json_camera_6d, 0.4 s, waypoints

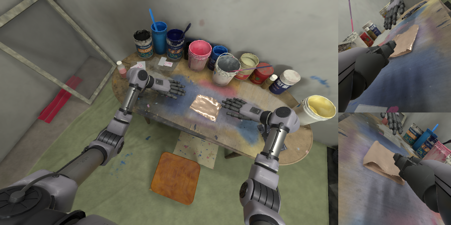R 356 28 735, -18 26 95, -71 -70 6, 29, tips 56 104 74, 30 143 97, 5 153 103, -20 145 98, -44 122 85. L -8 -90 782, 26 41 88, -97 10 23, 26, tips 56 -104 74, 30 -143 97, 5 -146 109, -20 -147 95, -44 -122 85. Base. Camera 1197, 0 -42 -91
{"right": {"position": [0.356, 0.028, 0.735], "rotation": [-0.679, 0.663, -0.316, -0.711, -0.701, 0.057], "gripper": 0.029, "thumb": [0.056, 0.104, 0.074], "index": [0.030, 0.143, 0.097], "middle": [0.005, 0.153, 0.103], "ring": [-0.020, 0.145, 0.098], "little": [-0.044, 0.122, 0.085]}, "left": {"position": [-0.008, -0.090, 0.782], "rotation": [-0.003, 0.907, -0.421, -0.967, 0.105, 0.233], "gripper": 0.026, "thumb": [0.056, -0.104, 0.074], "index": [0.030, -0.143, 0.097], "middle": [0.005, -0.146, 0.109], "ring": [-0.020, -0.147, 0.095], "little": [-0.044, -0.122, 0.085]}, "base": [0.000, 0.000, 0.000]}

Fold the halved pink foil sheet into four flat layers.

{"right": {"position": [0.370, -0.005, 0.753], "rotation": [-0.726, 0.624, -0.291, -0.667, -0.741, 0.076], "gripper": 0.029, "thumb": [0.056, 0.104, 0.074], "index": [0.031, 0.143, 0.098], "middle": [0.005, 0.152, 0.103], "ring": [-0.020, 0.144, 0.098], "little": [-0.044, 0.122, 0.085]}, "left": {"position": [-0.011, -0.108, 0.786], "rotation": [0.029, 0.907, -0.421, -0.966, 0.133, 0.220], "gripper": 0.030, "thumb": [0.056, -0.103, 0.074], "index": [0.030, -0.143, 0.098], "middle": [0.005, -0.153, 0.103], "ring": [-0.020, -0.147, 0.096], "little": [-0.044, -0.122, 0.085]}, "base": [0.000, 0.000, 0.000]}
